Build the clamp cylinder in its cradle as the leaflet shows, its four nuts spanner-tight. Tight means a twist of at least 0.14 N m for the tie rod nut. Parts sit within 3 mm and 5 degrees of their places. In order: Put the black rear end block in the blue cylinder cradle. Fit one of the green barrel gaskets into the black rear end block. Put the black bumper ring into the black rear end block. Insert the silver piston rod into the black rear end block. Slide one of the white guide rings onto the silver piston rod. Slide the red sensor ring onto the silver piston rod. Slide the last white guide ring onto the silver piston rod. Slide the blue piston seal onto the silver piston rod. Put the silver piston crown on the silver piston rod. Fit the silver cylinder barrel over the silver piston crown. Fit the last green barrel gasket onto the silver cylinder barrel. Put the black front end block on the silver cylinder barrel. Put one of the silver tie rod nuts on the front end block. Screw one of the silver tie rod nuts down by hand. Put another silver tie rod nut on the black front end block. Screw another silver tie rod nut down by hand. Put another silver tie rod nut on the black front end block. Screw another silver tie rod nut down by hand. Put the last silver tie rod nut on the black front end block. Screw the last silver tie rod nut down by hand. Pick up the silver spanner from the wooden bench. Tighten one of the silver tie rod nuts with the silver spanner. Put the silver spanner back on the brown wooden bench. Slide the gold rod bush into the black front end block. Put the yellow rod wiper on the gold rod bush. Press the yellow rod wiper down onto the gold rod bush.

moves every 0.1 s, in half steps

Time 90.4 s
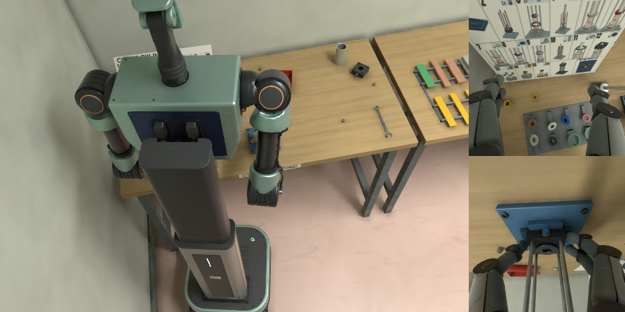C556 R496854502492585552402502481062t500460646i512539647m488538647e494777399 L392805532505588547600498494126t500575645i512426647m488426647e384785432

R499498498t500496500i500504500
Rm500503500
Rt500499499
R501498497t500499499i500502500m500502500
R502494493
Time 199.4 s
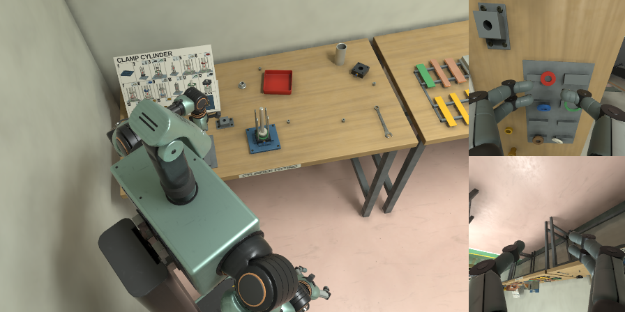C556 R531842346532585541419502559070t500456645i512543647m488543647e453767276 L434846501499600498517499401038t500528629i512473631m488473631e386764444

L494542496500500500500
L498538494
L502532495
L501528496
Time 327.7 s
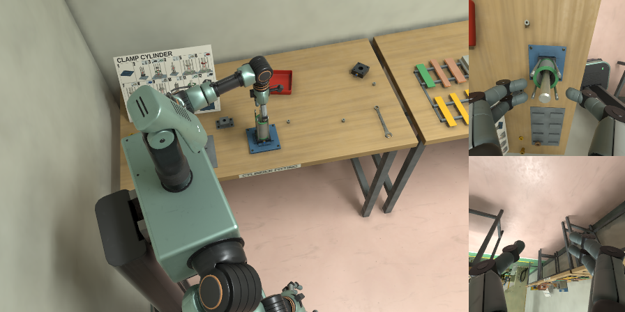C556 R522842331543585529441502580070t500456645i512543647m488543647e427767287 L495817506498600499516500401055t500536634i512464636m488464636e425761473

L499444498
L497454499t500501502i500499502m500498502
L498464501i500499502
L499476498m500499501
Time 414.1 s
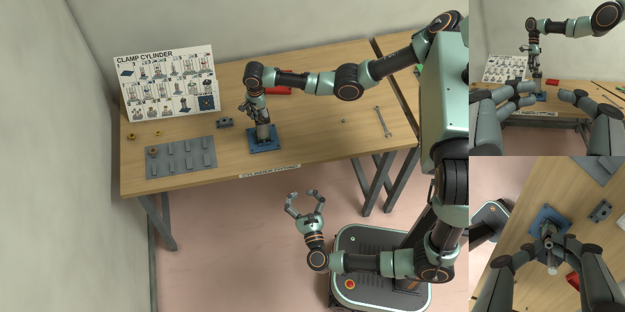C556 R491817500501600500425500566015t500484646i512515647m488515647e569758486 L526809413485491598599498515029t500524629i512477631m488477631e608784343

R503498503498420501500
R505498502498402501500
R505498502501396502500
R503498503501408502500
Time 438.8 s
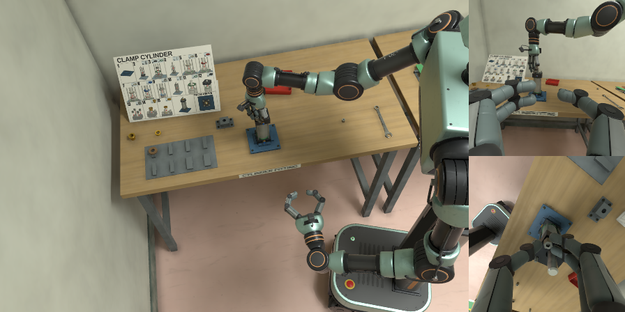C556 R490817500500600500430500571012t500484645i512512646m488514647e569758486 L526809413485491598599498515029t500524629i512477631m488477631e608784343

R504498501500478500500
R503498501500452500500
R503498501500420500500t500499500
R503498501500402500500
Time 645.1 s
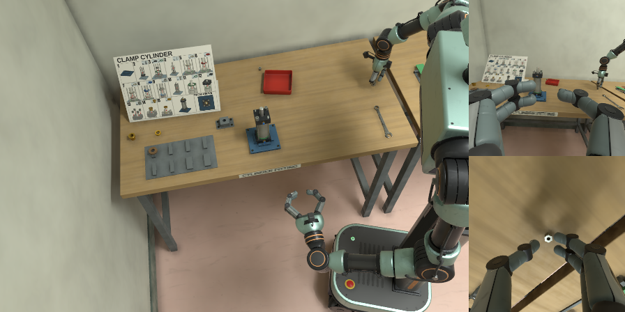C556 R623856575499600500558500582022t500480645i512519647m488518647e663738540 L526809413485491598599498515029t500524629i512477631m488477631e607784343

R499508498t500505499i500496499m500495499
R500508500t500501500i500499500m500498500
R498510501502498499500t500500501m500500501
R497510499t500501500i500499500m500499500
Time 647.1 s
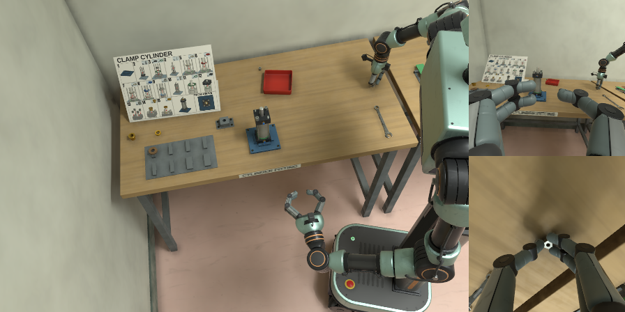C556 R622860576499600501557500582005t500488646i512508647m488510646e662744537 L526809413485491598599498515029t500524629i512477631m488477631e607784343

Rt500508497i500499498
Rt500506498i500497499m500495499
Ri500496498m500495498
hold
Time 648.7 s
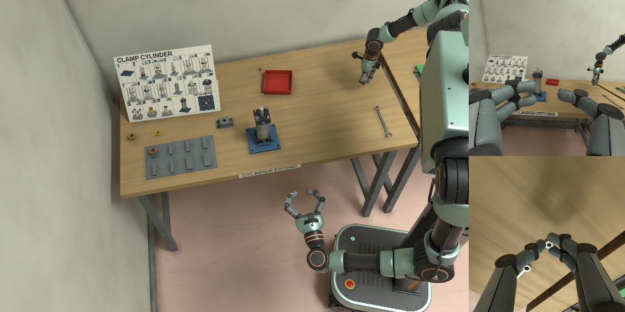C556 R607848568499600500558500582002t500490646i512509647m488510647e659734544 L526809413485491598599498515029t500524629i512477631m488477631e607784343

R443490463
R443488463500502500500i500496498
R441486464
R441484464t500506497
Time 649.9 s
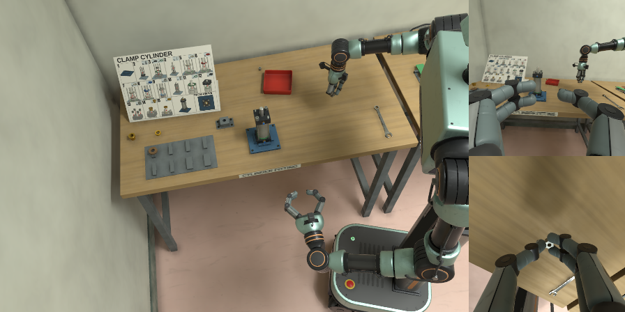C556 R569839546499600500561500579002t500490645i512509646m488509647e646762530 L526809413485491598599498515029t500524629i512477631m488477631e607784343

R446474455
R447476457500502500500
R448476459500502500500
R448472461500504500500
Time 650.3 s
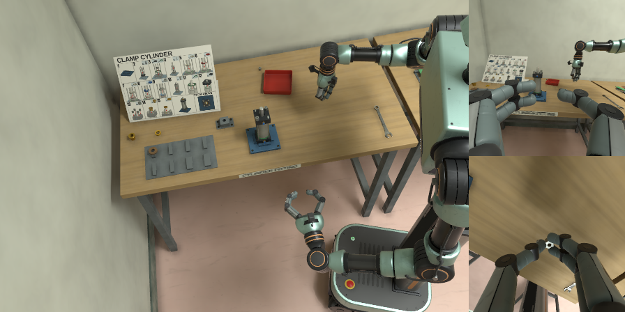C556 R559835538499600500563500578002t500490645i512509646m488509647e637771522 L526809413485491598599498515029t500524629i512477631m488477631e607784343

R448468461
R448468461500502500500
R450470460500502500500
R450470460500504500500
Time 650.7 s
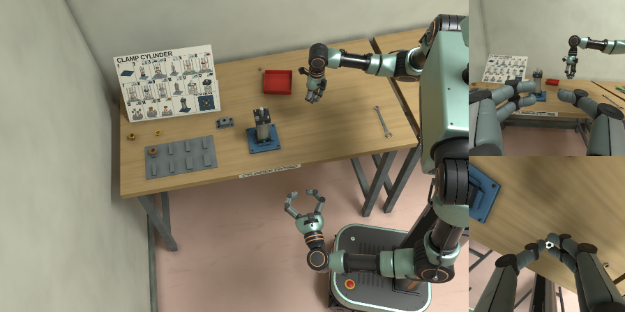C556 R546828529499600500564500577002t500490645i512509646m488509647e626776514 L526809413485491598599498515029t500524629i512477631m488477631e607784343

R448470461
R450470460500504500500
R450470460
R452468460500504500500
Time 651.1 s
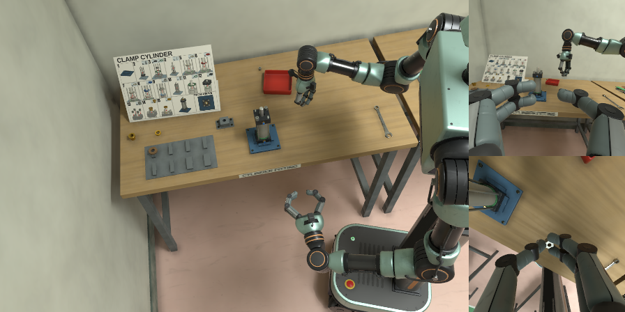C556 R537823522499600500566500575002t500490645i512509646m488509647e613779505 L526809413485491598599498515029t500524629i512477631m488477631e607784343

R453470461
R450470460
R448470461500502500500
R447472463500504500500
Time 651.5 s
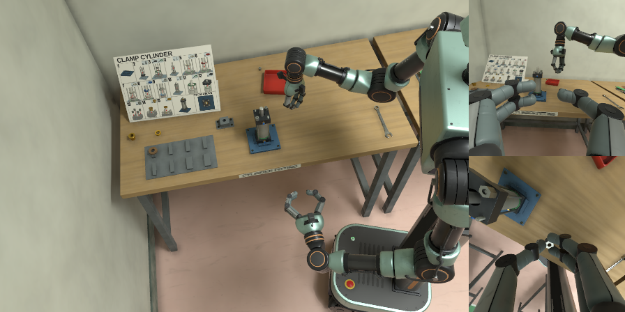C556 R524816513500600500568500574002t500491645i512509646m488509647e600778496 L526809413485491598599498515029t500524629i512477631m488477631e607784343

R444478467
R441482470501502502500
R440486474501502502500
R445490477
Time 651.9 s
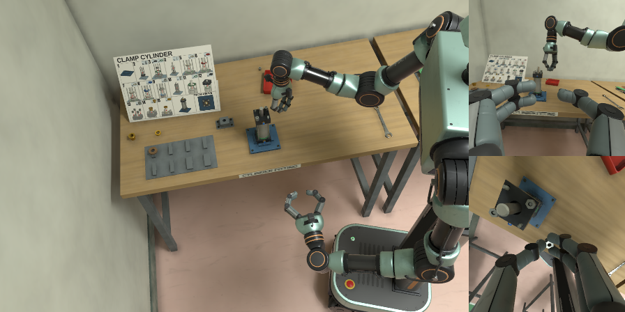C556 R511812507499600500569500572002t500491645i512509646m488509647e588774490 L526809413485491598599498515029t500524629i512477631m488477631e607784343

R448490480
R459494485500502500500
R466496488
R478504493
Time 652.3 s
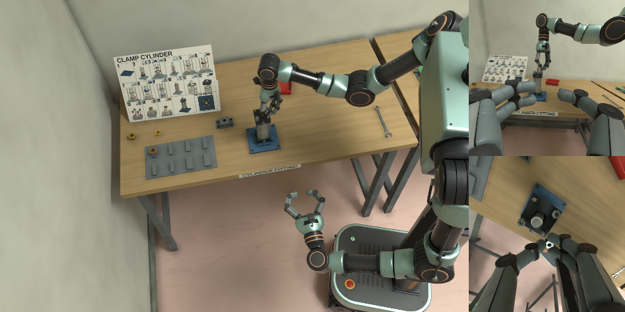C556 R503811504500600500570500572002t500491645i512509646m488509647e579768487 L526809413485491598599498515029t500524629i512477631m488477631e608784343

R487508498501500502500
R496506501
hold
hold
hold
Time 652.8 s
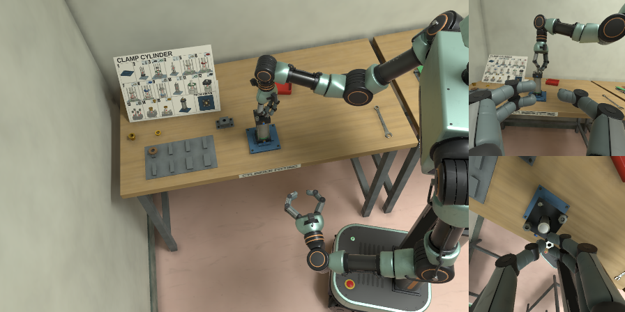C556 R500813504499600500570500572002t500491645i512509646m488509647e578767487 L526809413485491598599498515029t500524629i512477631m488477631e608784343

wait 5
R503498501
hold
R503498501
hold
hold
hold
R502498499500496500500
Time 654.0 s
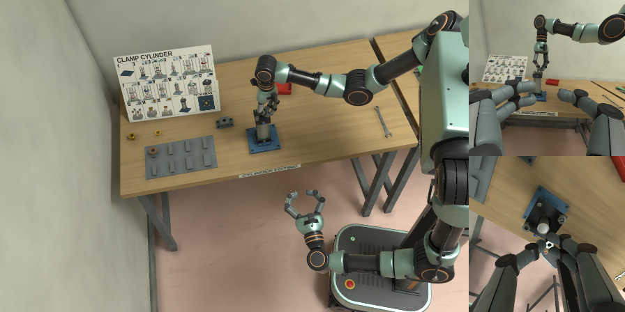C556 R500813504499600500570500572002t500491645i512509646m488509647e578767487 L526809413485491598599498515029t500524629i512477631m488477631e607784343

R504500499500492500500
R502500499500486500500
R502500499500480500500
R502500499500478500500
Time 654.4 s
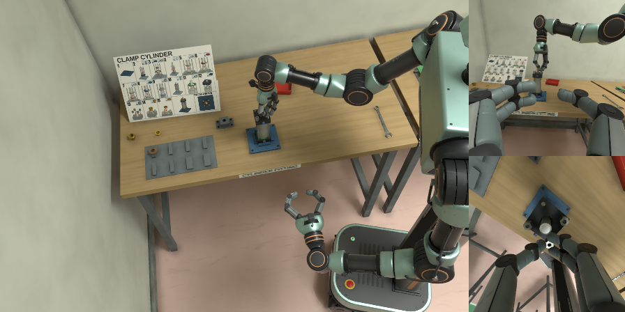C556 R499813504499600500561500579002t500491645i512509646m488509647e578767487 L526809413485491598599498515029t500524629i512477631m488477631e607784343

R504500499500478500500
R503500497500478500500
R501500497500478500500
R502500499500482500500
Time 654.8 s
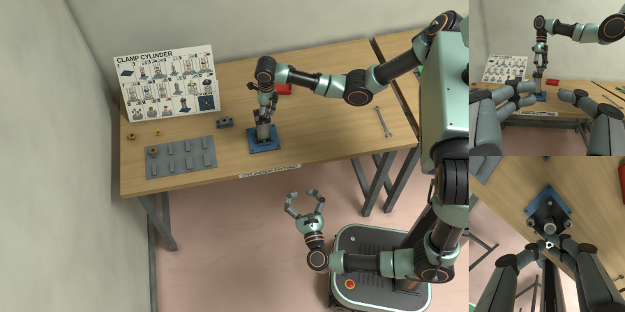C556 R499814503500600500548500588002t500491645i512509646m488509647e578767487 L526809413485491598599498515029t500524629i512477631m488477631e607784343

R503498501500488500500
hold
hold
hold
R502500499
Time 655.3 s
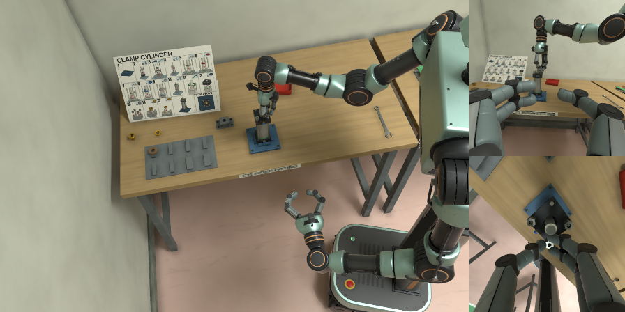C556 R500814503500600500545500590002t500491645i512509646m488509647e578767487 L526809413485491598599498515029t500524629i512477631m488477631e607784343

hold
R502500499
R502500499
R502502499
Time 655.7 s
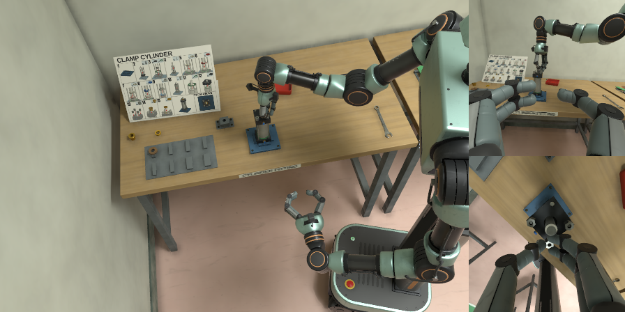C556 R499814503500600500545500590002t500491645i512509646m488509647e578767487 L526809413485491598599498515029t500524629i512477631m488477631e607784343

hold
R504500499
R502500499
R503502501
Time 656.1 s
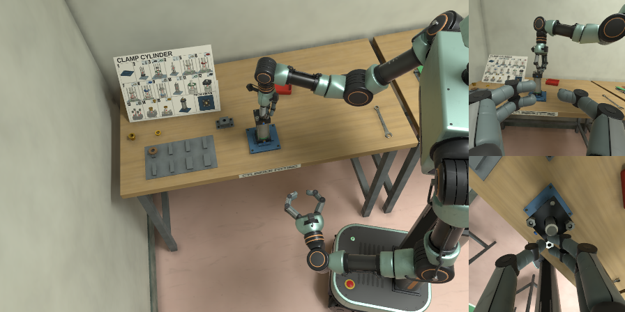C556 R499815503500600500545500590002t500491645i512509646m488509647e578767486 L526809413485491598599498515029t500524629i512477631m488477631e607784343

hold
hold
R502498499
R502500499
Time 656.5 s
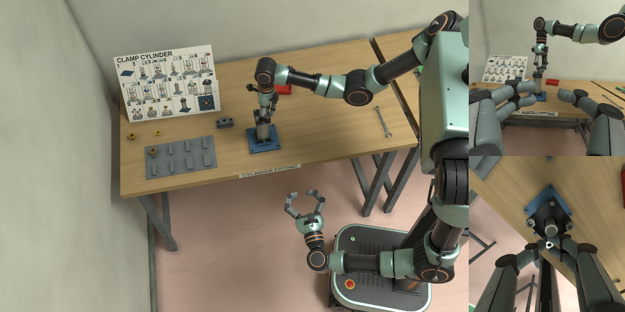C556 R499815503500600500545500590002t500491645i512509646m488509647e578767487 L526809413485491598599498515029t500524629i512477631m488477631e607784343

hold
R504500499
R504500499
R502500499
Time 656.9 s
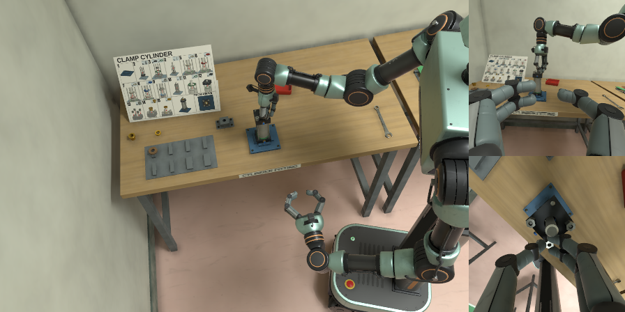C556 R500816503500600500545500590002t500491645i512509646m488509647e578767486 L526809413485491598599498515029t500524629i512477631m488477631e607784343

R502500499
R502500499
hold
R502500499
R503500501
hold
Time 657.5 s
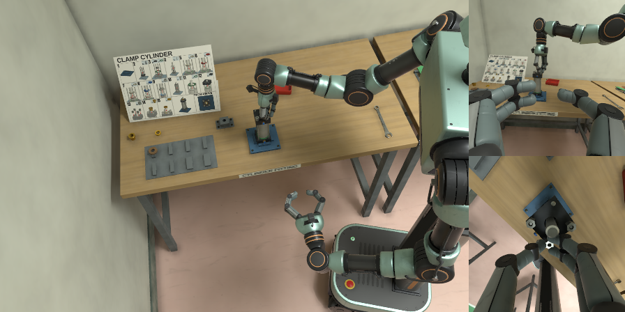C556 R499816503500600500545500590002t500490646i512509646m488509647e578767486 L526809413485491598599498515029t500524629i512477631m488477631e607784343

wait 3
R502502499
hold
R503498501
hold
hold
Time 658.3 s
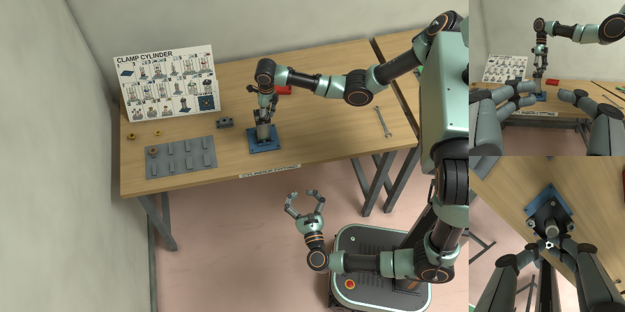C556 R499816503500600500545500590002t500490646i512508646m488509646e578767486 L526809413485491598599498515029t500524629i512477631m488477631e607784343

hold
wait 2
R503498501501516502500t500508497m500494498
R503498501501534502500t500509496i500495498
R503498501500564500500m500493497
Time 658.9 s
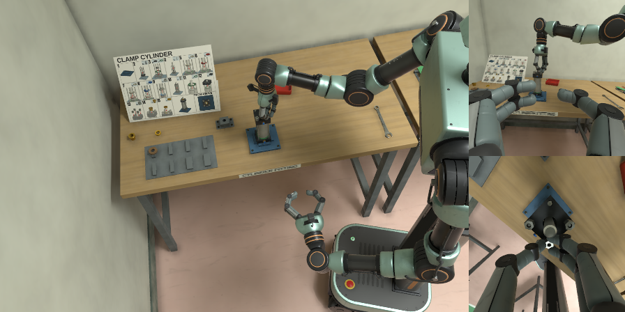C556 R499816503499600500555500584001t500490646i512508646m488509647e579768486 L526809413485491598599498515029t500524629i512477631m488477631e607784343

R503498501500586500500
R503498501500598500500
R503498501500594500500
R503498501500578500500
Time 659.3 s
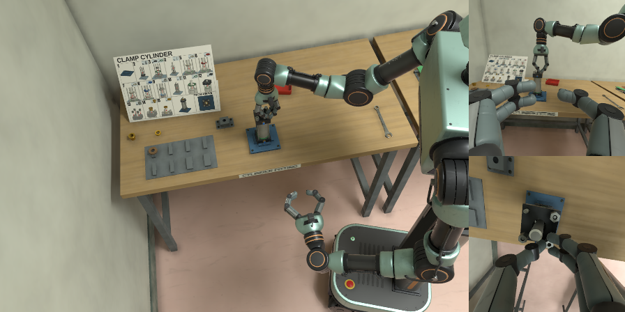C556 R499816504500600501594500534001t500491645i512508646m488509646e578767487 L526809413485491598599498515029t500524629i512477631m488477631e608784343

R503498501500552500500t500507497i500496499m500495498
R504498501500524500500t500502499i500499499m500498499
R504498499500508500500t500499500i500501500m500501500
Rt500498500i500502500m500502500
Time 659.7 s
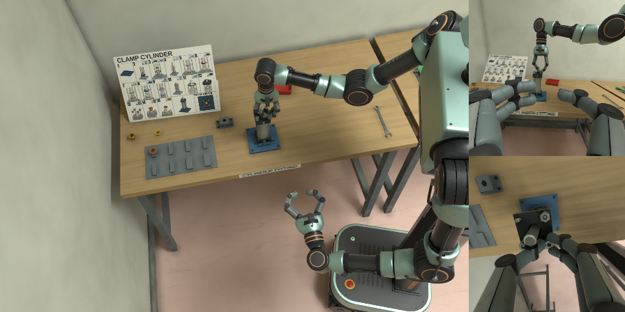C556 R500816505500600501600500510003t500489646i512509646m488509646e578767487 L526809413485491598599498515029t500524629i512477631m488477631e608784343

Rt500497500i500504500m500504500
Rt500496500i500505500m500505500
Rt500495500i500506500m500505500
Rt500497499m500503500
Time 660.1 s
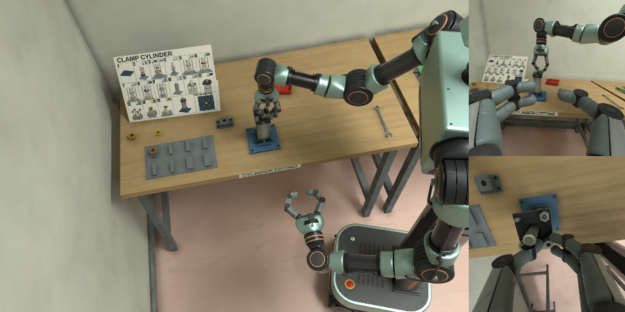C556 R500816505500600501600500510012t500485646i512513646m488514646e578767487 L526809413485491598599498515029t500524629i512477631m488477631e608784343

R502498499500498500500i500502500m500501500
R501500502500484500500
R501500502500466500500
R502500499501436502500
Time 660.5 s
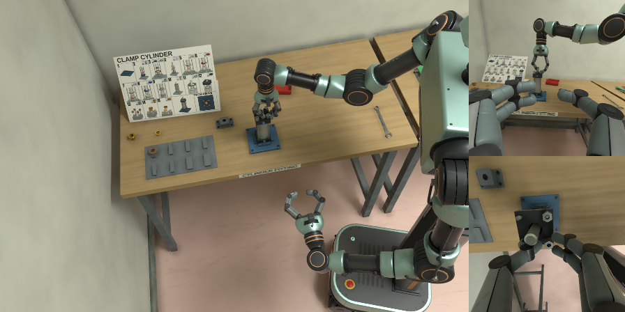C556 R500817505500600501598500522015t500484645i512515646m488515646e578767487 L526809413485491598599498515029t500524629i512477631m488477631e607784343

R501498497499412503500
R503498497498396501500
R504496499500398500500
R504498499500420500500
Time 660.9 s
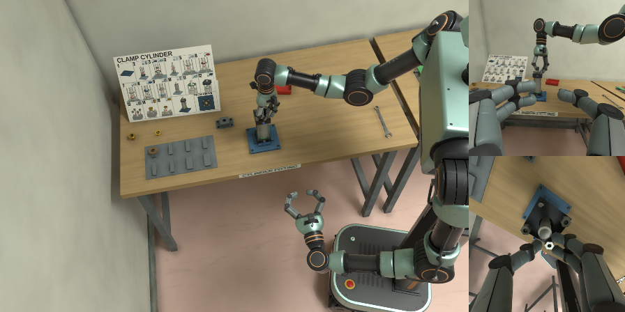C556 R499817503499600500562500579015t500484645i512515646m488515646e578767487 L526809413485491598599498515029t500524629i512477631m488477631e607784343

R504498499500448500500
R503498501500474500500
R503498501
hold
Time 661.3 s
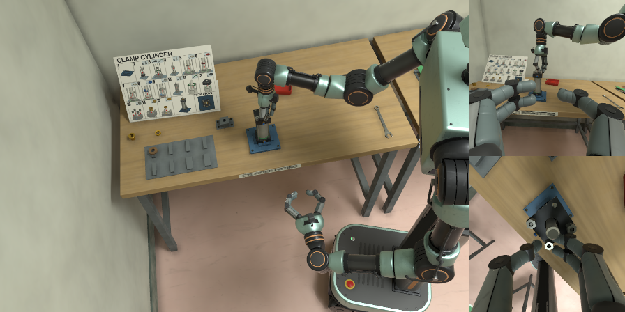C556 R499817503499600500541500591015t500484645i512515646m488515646e578767487 L526809413485491598599498515029t500524629i512477631m488477631e607784343

Rt500503500i500497500m500496500
Ri500496500
Rt500503500m500495500
Rt500503501i500496500m500500501
Rt500503501i500496501m500501500
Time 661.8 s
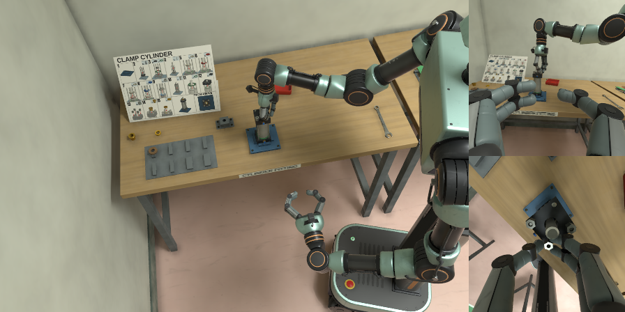C556 R499817503499600500541500591007t500487645i512511646m488512647e578767487 L526809413485491598599498515029t500524629i512477631m488477631e607784343

Rt500504500i500496500
R502498499500502500500t500501500i500495500
R502500499500516500500t500501499i500499499m500498499
R504500501500534500500t500504499i500498499m500495499
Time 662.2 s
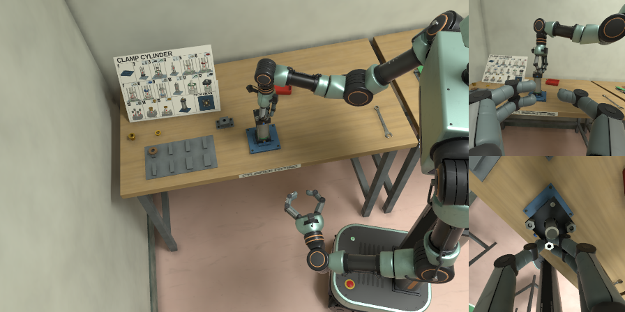C556 R499817503499600500546500589005t500489646i512508647m488513647e578767487 L526809413485491598599498515029t500524629i512477631m488477631e607784343

R503498501500564500500t500508497i500496498m500493498
R503498501500590500500t500508497i500495498
R503498501500602500500t500508497i500494498
R503498501500600500500m500494498
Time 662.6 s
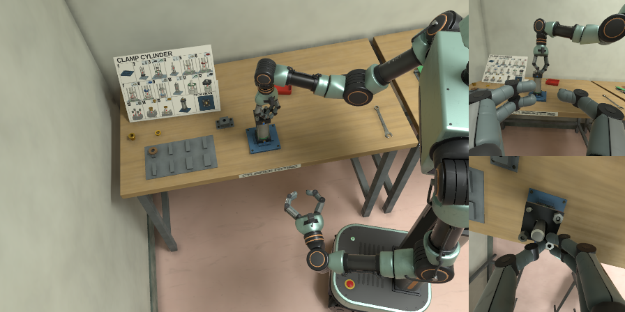C556 R499817504500600500591500542002t500490645i512507646m488511646e578767487 L526809413485491598599498515029t500524629i512477631m488477631e607784343

R503498501500578500500
R504498501500554500500t500506497i500496498m500496498
R504498499500526500500t500502499i500499499m500499499
Rt500499500i500501500m500501500
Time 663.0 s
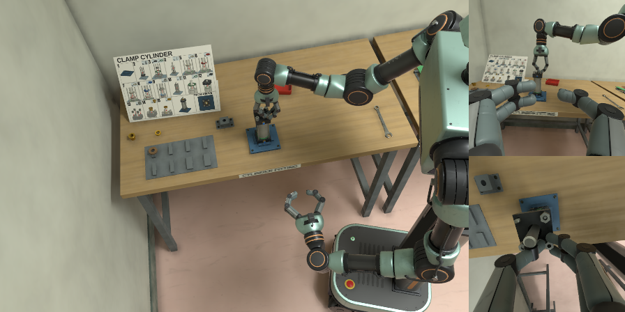C556 R500817505500600500600500510002t500490645i512507646m488511646e578767487 L526809413485491598599498515029t500524629i512477631m488477631e608784343

Rt500498500i500503500m500503500
Rt500497500i500504500m500504500
Rt500496500i500505500m500505500
Rm500503500
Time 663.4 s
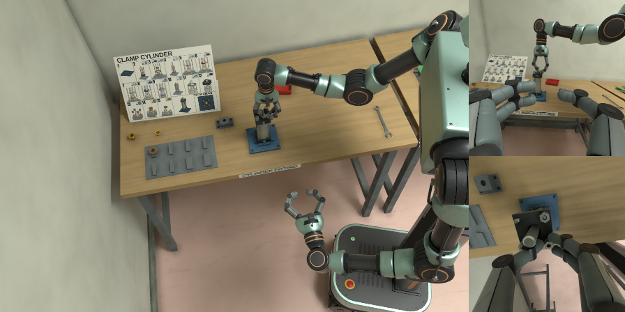C556 R500817505500600500600500510010t500486646i512511646m488515646e578767487 L526809413485491598599498515029t500524629i512477631m488477631e608784343

Ri500503500m500500501
R502498499500498500500i500502500m500499500
R500498500500484500500i500502500
R500498500501466502500
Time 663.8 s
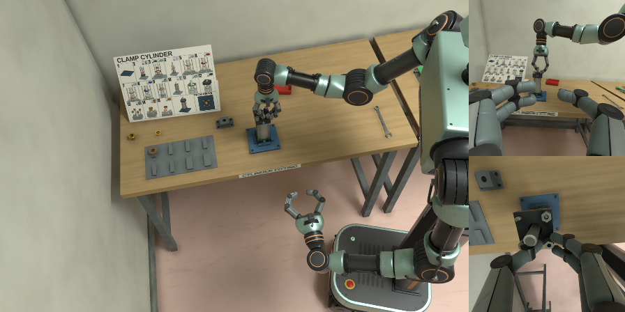C556 R500817505500600500599500514013t500485646i512513646m488515647e578767487 L526809413485491598599498515029t500524629i512477631m488477631e607784343

R502498499501436502500i500500501
R504498499500410500500i500501500
R504496499500396500500
R504496499500398500500i500501500
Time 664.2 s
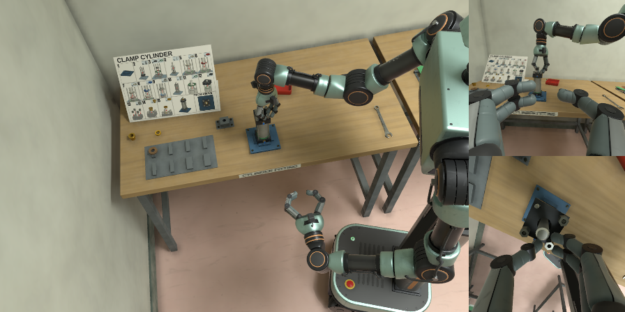C556 R499817504499600500569500573013t500485646i512514646m488515646e578767487 L526809413485491598599498515029t500524629i512477631m488477631e607784343

R504498499500422500500t500499500
R503498497500448500500
R501498497500474500500
R502498499
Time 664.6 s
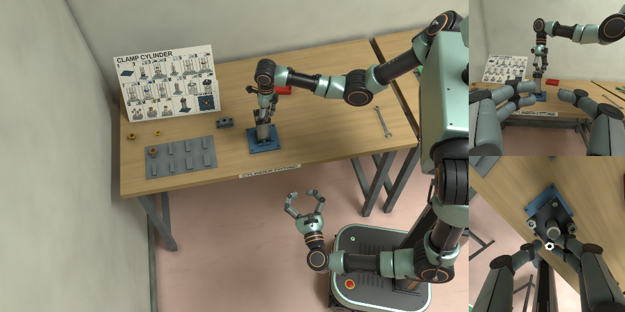C556 R499817503500600500541500591014t500484646i512515646m488515646e578767486 L526809413485491598599498515029t500524629i512477631m488477631e607784343

hold
Rt500505500i500496500m500497500
Rm500496500
Rt500505500i500495500m500496500
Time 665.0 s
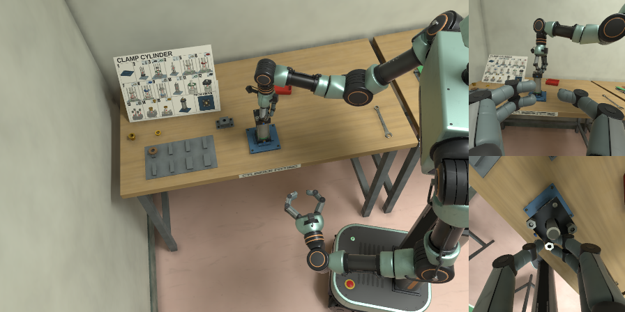C556 R499817503500600500541500591008t500488646i512512646m488513647e578767487 L526809413485491598599498515029t500524629i512477631m488477631e607784343

Rt500505500i500495500m500501500
Rt500503500i500495500m500501500
Rt500500499i500495500
R503498501500502500500t500502499i500497500m500499500
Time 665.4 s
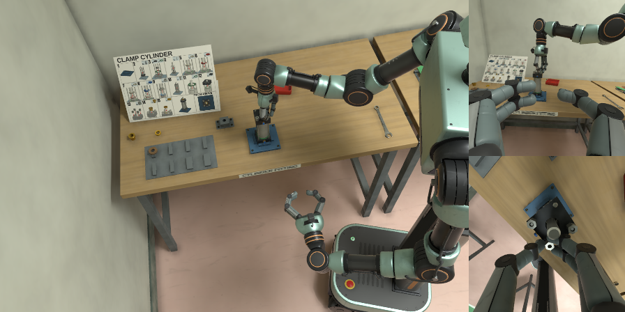C556 R499817503500600500541500591005t500489646i512508647m488514647e578767486 L526809413485491598599498515029t500524629i512477631m488477631e607784343

R503498501500516500500t500505498i500499499m500496499
R503498501501534502500t500509497i500497498m500494498
R503498501501564502500t500508497i500498498
R503498501500590500500
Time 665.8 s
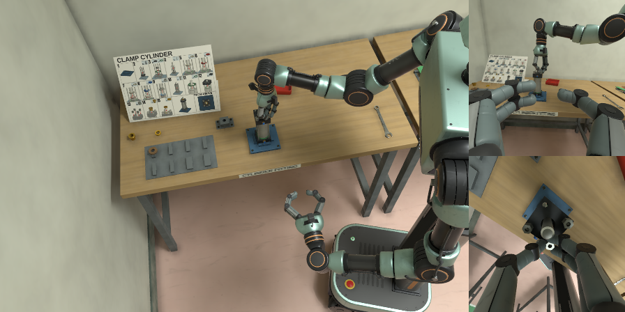C556 R499817503499600500570500572002t500491645i512507646m488513647e578767486 L526809413485491598599498515029t500524629i512477631m488477631e607784343

R503498503500604500500
R503498503500600500500i500497499
R505498502500578500500t500508497i500496499m500494498
R504496501500550500500t500506498i500497499m500495499
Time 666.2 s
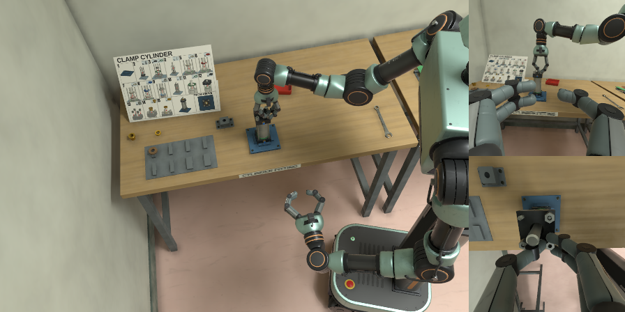C556 R499817505500600501599500517002t500491645i512507646m488512646e578767487 L526809413485491598599498515029t500524629i512477631m488477631e608784343

R504498499500526500500t500502499i500499499m500499499
Rt500499500i500501500m500501500
Rt500498500i500503500m500503500
Rt500497500i500504500m500504500
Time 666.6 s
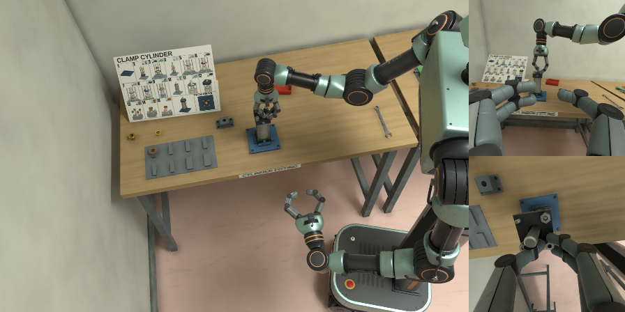C556 R500817505500600501600500510006t500489646i512508646m488514647e578767487 L526809413485491598599498515029t500524629i512477631m488477631e608784343

Rt500496499i500505500m500504500
Rm500502500
Rt500498500i500504500m500499500
R502496499500498500500
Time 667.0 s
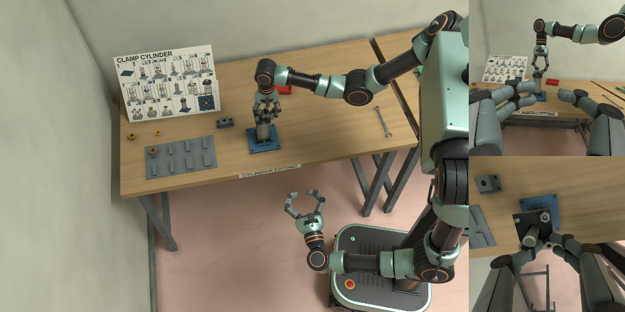C556 R500817505500600501600500510012t500485645i512513646m488516646e578767487 L526809413485491598599498515029t500524629i512477631m488477631e608784343

R502496499500484500500
R502498499500466500500
R504498499500436500500t500499500
R504498499500410500500
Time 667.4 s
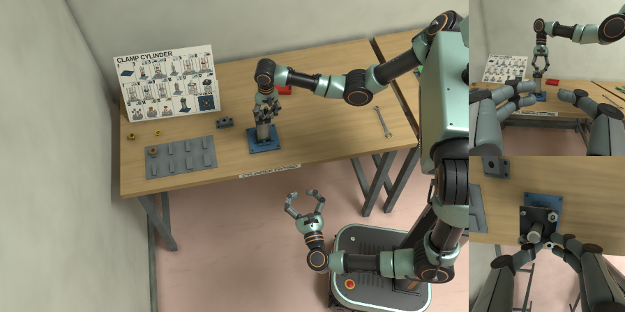C556 R499817504500600501590500543013t500485646i512514646m488515646e578767487 L526809413485491598599498515029t500524629i512477631m488477631e607784343

R504498499500396500500i500501501
R504498499500400500500
R504498499500420500500
R503498497498446501500
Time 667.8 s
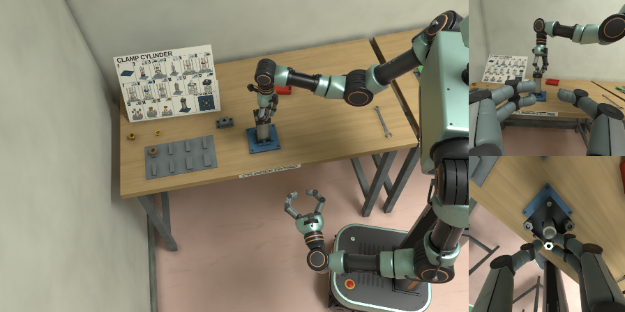C556 R499817503500600500548500588014t500484646i512515647m488515646e578767486 L526809413485491598599498515029t500524629i512477631m488477631e607784343

R504498499498474501500
R503498501500492500500
hold
R502498499
Rt500505500i500496500m500496500
